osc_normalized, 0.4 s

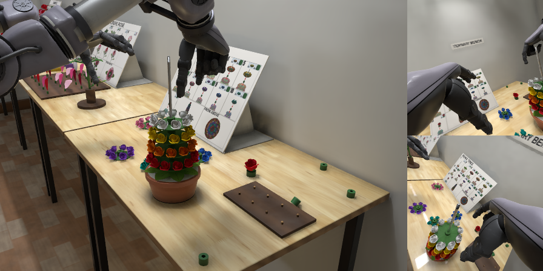R 513 -198 267, -10 13 -99, 87 50 -2, 54, tips 15 -1 125, 25 93 126, 5 43 74, -11 40 66, -27 37 59. L 463 114 257, 45 -49 -75, -82 11 -56, 96, tips 15 12 123, 26 -105 124, 5 -106 125, -16 -106 122, -40 -102 103. Base. Camera 123 -820 468, 51 77 -39, 83 -56 0

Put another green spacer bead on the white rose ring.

[-0.142, -0.376, -0.283, 0.099, 0.101, -0.090, 0.33, 0.001, 0.082, 0.001, -0.008, -0.086, 0.000, 0.000, 0.000, 0.000, 0.000, 0.000, 0.000, 0.000, 0.000, 0.000, 0.000, 0.000, 0.000, 0.000, 0.000, 0.000, -1.00, 0.000, 0.000, 0.000, 0.000, 0.000, 0.000, 0.000, 0.000, 0.000, 0.000, 0.000, 0.000, 0.000, 0.000, 0.000, 0.000, 0.000, 0.000]
